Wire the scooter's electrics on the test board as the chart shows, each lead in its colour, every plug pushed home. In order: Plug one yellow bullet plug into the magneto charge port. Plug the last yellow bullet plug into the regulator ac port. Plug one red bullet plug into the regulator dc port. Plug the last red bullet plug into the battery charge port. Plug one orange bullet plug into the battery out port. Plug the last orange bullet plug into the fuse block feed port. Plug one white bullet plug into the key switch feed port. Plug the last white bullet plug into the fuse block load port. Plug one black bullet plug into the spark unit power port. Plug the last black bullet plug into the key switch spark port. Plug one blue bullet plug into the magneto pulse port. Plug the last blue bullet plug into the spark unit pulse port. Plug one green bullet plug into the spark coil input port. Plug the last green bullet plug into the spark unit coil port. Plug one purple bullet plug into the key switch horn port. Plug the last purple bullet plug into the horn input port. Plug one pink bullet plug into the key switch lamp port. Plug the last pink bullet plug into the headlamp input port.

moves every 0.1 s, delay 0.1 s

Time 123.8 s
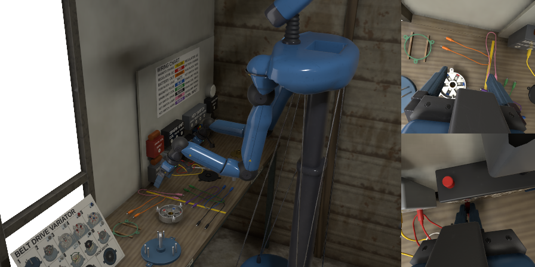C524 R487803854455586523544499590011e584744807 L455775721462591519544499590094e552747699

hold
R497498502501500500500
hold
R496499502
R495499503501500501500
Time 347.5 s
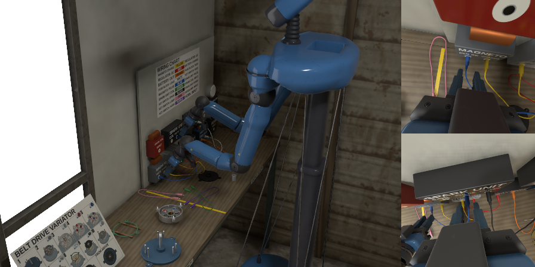C524 R477758822455586522544500590026e576741799 L461794775457587525550499587026e548746709

R516488499500498500500 L526496495500512500500
R516490501500497501500 L525498497500513501500
R516491504501496501500 L525499497500513500500
R517492505501496501500 L527500496500513500500
R517492506500496501500 L529503495500513500500
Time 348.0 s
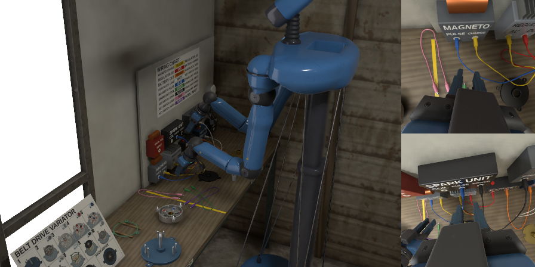C524 R486752823452585520538500592026e582743799 L475793772464587535569500572026e558748701

R517494507500495501500 L529510495500513500500
R516495507501495501500 L527516495500512500500
R515497507501495501500 L524517496500510500500
R513498507500496501500 L520517497500508500500
R510499505500497500500 L514514498500506500500
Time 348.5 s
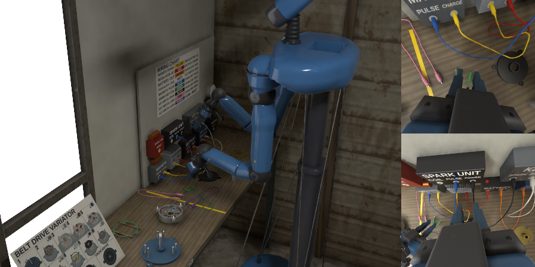C524 R495750827448584516529500596026e589745800 L490800770472587541583500556026e567748694

R507499503500498500500 L509510499500504499500
R504500502500499500500 L504505499
R501500501
hold
hold
hold
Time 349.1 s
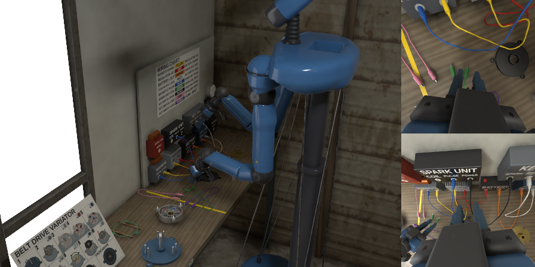C524 R497750828448584515527500596026e590746800 L492803770474587542585499553026e568748693

L499505501500500501500
L499510501
L499515501
L498517501500501500500
L499515500
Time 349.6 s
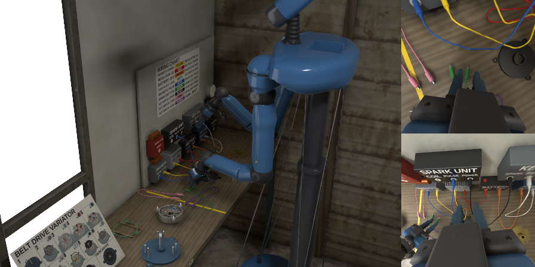C524 R497750828448584515528500596026e590746800 L491809770474587543585500553026e567748694

L500511500
L500505500
L500501500
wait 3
L500500500
L500501500
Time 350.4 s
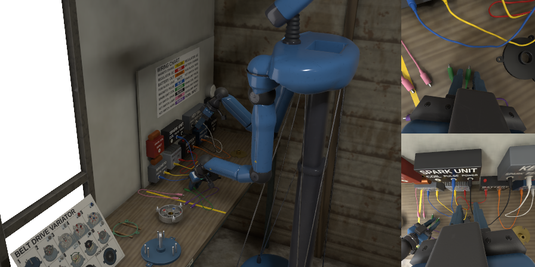C524 R497750828448584515528500596026e590746800 L491812770474587543585500553026e566748694

hold
L500501500
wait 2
L500501500
hold
L500500500
hold
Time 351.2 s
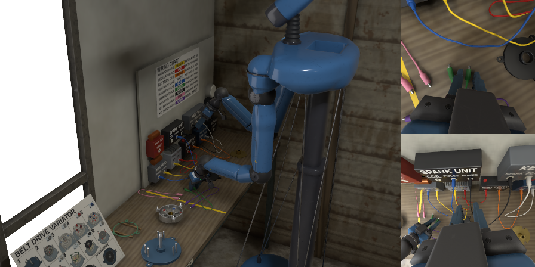C524 R497750828448584515528500596026e590746800 L491813770474587543585500553026e566748694

hold
hold
hold
hold
L500500500500500500474
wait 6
